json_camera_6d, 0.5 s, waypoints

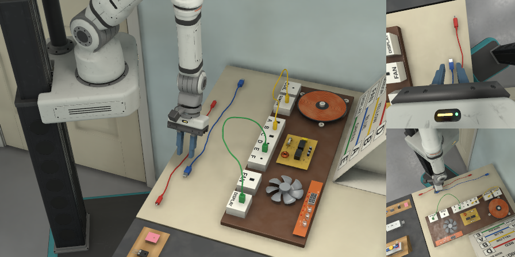R -22 69 1897, -8 91 40, -91 -24 35, 27. Base. Camera 1399, -4 -75 -66
{"arm": {"position": [-0.022, 0.069, 1.897], "rotation": [-0.418, 0.333, -0.845, -0.905, -0.236, 0.354], "gripper": 0.027}, "base": [0.000, 0.000, 0.000]}

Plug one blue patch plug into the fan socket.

{"arm": {"position": [-0.013, 0.104, 1.940], "rotation": [-0.316, -0.082, -0.945, -0.912, -0.250, 0.327], "gripper": 0.027}, "base": [0.000, 0.000, 0.000]}
